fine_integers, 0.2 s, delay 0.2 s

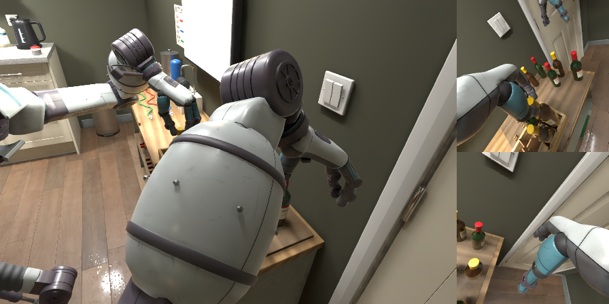R 852 -172 1069, 0 0 -100, 100 0 0, 119, tips 21 -13 152, 30 130 154, 6 130 155. L 619 184 1035, 4 -3 -100, -94 34 -4, 14, tips 21 -39 153, 30 -75 154, 5 -74 154. Base. Camera 637 -504 1397, 16 83 -54, 99 -17 4
85244,-17218,106854,22212,22211,15,11900,2127,-1347,15194,2996,12957,15361,573,13025,15452,61936,18365,103453,-18005,25597,-736,1439,2104,-3946,15277,2962,-7494,15444,539,-7356,15400,0,0,0

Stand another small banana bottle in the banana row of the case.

85198,-17204,106891,22210,22204,20,11900,2126,-1344,15195,2996,12954,15362,572,13023,15453,61910,18362,98961,-17996,25595,-757,16,2144,-5126,14922,2925,-6713,15207,575,-6978,15229,14,5,0
